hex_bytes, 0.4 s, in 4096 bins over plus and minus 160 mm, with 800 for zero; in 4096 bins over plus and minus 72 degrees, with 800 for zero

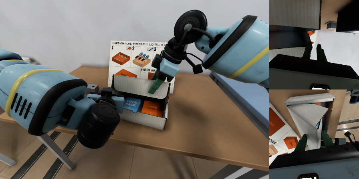R 69 210 328, -36 92 14, -18 8 -98, 50. L -105 246 331, -14 29 95, -98 -20 -8, 19. Base. Head 10 35. Camera 1174, 0 57 82, 100 0 0

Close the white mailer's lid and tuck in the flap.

86F8EC91996680076D8C983E8BC980961941B77CB0800800800800800
